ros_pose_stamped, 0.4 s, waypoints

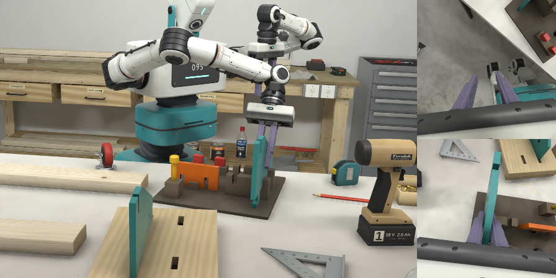R 555 -97 108, 30 -47 -83, -84 -55 0, 16. L 272 194 229, 0 0 -100, 0 -100 0, 46. Base. Camera 1453 -1070 553, -73 63 -28, 65 76 3
right_pose: {position: {x: 0.5554, y: -0.0968, z: 0.1083}, orientation: {x: 0.842, y: -0.455, z: 0.255, w: 0.139}}
right_gripper: {position: 0.0162}
left_pose: {position: {x: 0.2724, y: 0.1943, z: 0.2287}, orientation: {x: -1.000, y: 0.001, z: -0.002, w: 0.001}}
left_gripper: {position: 0.0460}
base: {forward: 0.0000, left: 0.0000, turn_left: 0.000}

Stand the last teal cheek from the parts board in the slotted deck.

right_pose: {position: {x: 0.5552, y: -0.0969, z: 0.1194}, orientation: {x: 0.842, y: -0.455, z: 0.255, w: 0.139}}
right_gripper: {position: 0.0000}
left_pose: {position: {x: 0.2723, y: 0.1942, z: 0.2287}, orientation: {x: -1.000, y: 0.000, z: -0.002, w: 0.002}}
